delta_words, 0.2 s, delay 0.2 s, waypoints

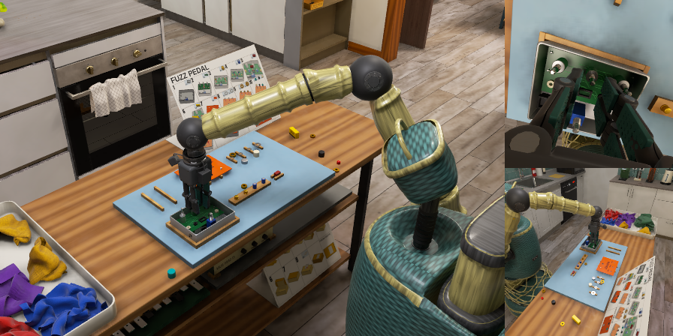R -158 992 1273, 0 100 0, 70 0 71, 27. Base. Camera 1080, 0 57 83, 100 0 0

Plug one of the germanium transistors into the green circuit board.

R right 51 up 29 away 50 ccw 27 open 6 B500500500
